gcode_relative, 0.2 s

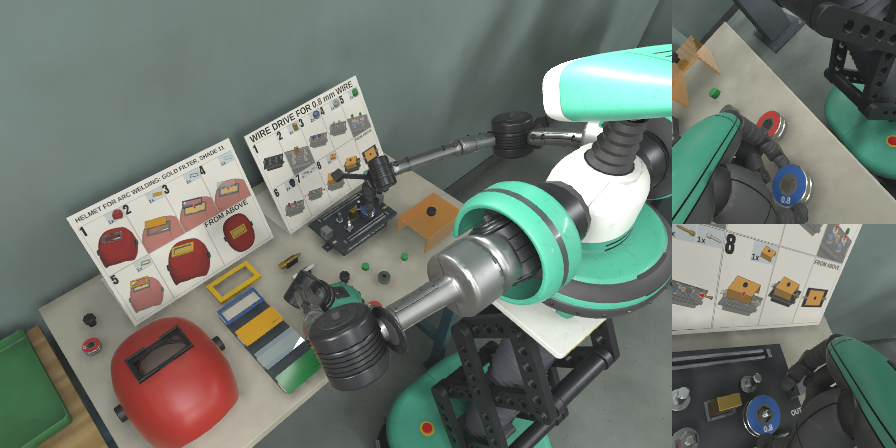R 484 92 102, 0 1 -100, 79 -61 0, 29, tips 15 16 124, 14 75 126, 6 45 63, -10 43 56, -22 41 51. L 262 338 19, 0 0 -100, 8 100 0, 22, tips 15 -21 125, 15 -73 126, 7 -43 75, -10 -40 66, -21 -39 59. Base. Camera -219 730 1032, 55 -41 -73, -60 -80 0

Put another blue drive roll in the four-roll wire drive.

T1 G91 G1 X-0.6 Y-0.8 Z11.6 A0.0 B0.0 C0.0 S41.2
T1 M100 (thumb) -0.1 -2.3 0.1
T1 M100 (index) 0.0 4.8 0.0
T1 M100 (middle) 0.0 -1.0 3.0
T1 M100 (ring) 0.0 -0.3 2.4
T1 M100 (little) 1.0 -1.0 4.0
T2 G91 G1 X0.0 Y0.0 Z0.0 A0.0 B0.0 C0.0 S7.3
T2 M100 (thumb) 0.8 -6.0 -0.7
T2 M100 (index) 0.9 7.8 -1.8
T2 M100 (middle) 0.0 0.0 -3.1
T2 M100 (ring) 0.1 -0.3 -1.6
T2 M100 (little) -0.3 0.0 -2.2
